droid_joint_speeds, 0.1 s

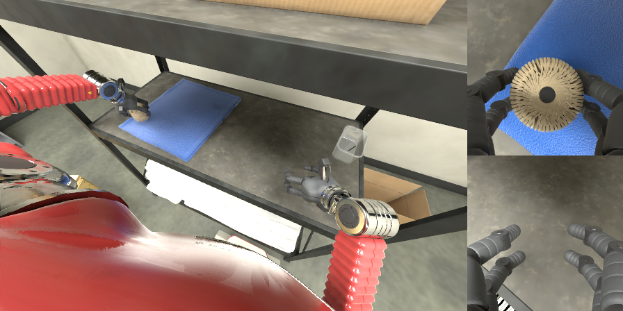R joints -8 -2 -17 137 12 -83 71, 407 -55 963, 61 45 -66, 60 -80 1, 53, tips 18 -35 147, 18 34 147, -18 31 147, -18 -33 147. L joints 34 87 -56 83 -109 40 -52, 464 706 928, 44 25 -86, 50 -87 0, 57, tips 18 38 146, 18 -35 146, -18 -38 147, -18 41 147. Torso joints 523. Head 25 54. Camera 84 30 1437, 53 24 -81, 42 -91 0

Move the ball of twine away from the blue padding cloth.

[-0.04, 0.00, -0.02, 0.03, -0.01, 0.00, 0.00, 0.65, 0.000, 0.000, 0.000, 0.000, -0.015, 0.000, 0.000, -0.018, 0.001, 0.000, 0.015, 0.000, 0.09, -0.21, 0.11, -0.77, 0.29, 0.09, -0.34, 0.66, 0.000, 0.000, 0.000, 0.000, 0.000, 0.000, 0.000, 0.000, 0.000, 0.000, 0.000, 0.000, 0.000, 0.00, 0.00]
